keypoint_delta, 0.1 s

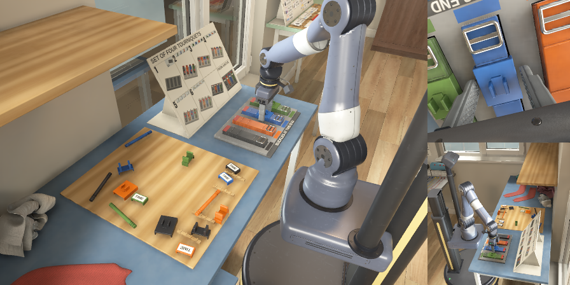R 197 665 1004, 0 100 0, -50 0 -86, 55. Base. Camera 698, 0 63 78, 100 0 0

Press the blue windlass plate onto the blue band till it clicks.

R500499499502500505497501497 B500500500
